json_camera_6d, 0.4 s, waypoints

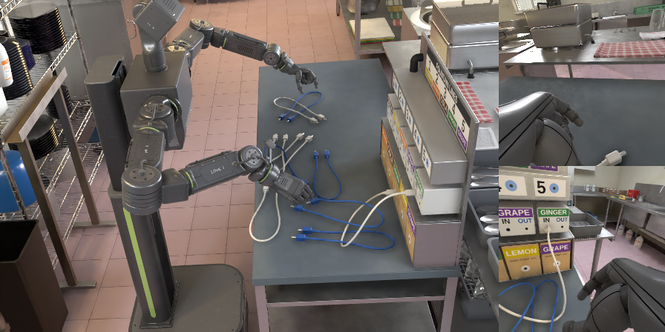R 150 77 1609, 45 41 80, 75 31 -58, 18, tips 12 18 105, 13 60 105, 6 37 62, -8 34 55, -18 33 50. L 238 -309 2331, 36 93 7, -85 35 -40, 39, tips 12 -4 105, 13 -74 105, 5 -37 62, -8 -34 56, -18 -33 50. Base. Camera 1178, -9 -83 -55
{"right": {"position": [0.150, 0.077, 1.609], "rotation": [0.484, -0.858, 0.172, 0.753, 0.308, -0.581], "gripper": 0.018, "thumb": [0.012, 0.018, 0.105], "index": [0.013, 0.060, 0.105], "middle": [0.006, 0.037, 0.062], "ring": [-0.008, 0.034, 0.055], "little": [-0.018, 0.033, 0.050]}, "left": {"position": [0.238, -0.309, 2.331], "rotation": [0.398, -0.084, -0.914, -0.845, 0.354, -0.400], "gripper": 0.039, "thumb": [0.012, -0.004, 0.105], "index": [0.013, -0.074, 0.105], "middle": [0.005, -0.037, 0.062], "ring": [-0.008, -0.034, 0.056], "little": [-0.018, -0.033, 0.050]}, "base": [0.000, 0.000, 0.000]}

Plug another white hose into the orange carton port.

{"right": {"position": [0.150, 0.077, 1.609], "rotation": [0.484, -0.858, 0.172, 0.753, 0.308, -0.581], "gripper": 0.017, "thumb": [0.013, 0.018, 0.105], "index": [0.013, 0.060, 0.105], "middle": [0.006, 0.037, 0.062], "ring": [-0.008, 0.034, 0.055], "little": [-0.018, 0.033, 0.050]}, "left": {"position": [0.263, -0.259, 2.359], "rotation": [0.422, -0.133, -0.897, -0.813, 0.382, -0.440], "gripper": 0.021, "thumb": [0.012, -0.018, 0.105], "index": [0.013, -0.064, 0.105], "middle": [0.005, -0.036, 0.063], "ring": [-0.009, -0.034, 0.056], "little": [-0.017, -0.033, 0.050]}, "base": [0.000, 0.000, 0.000]}
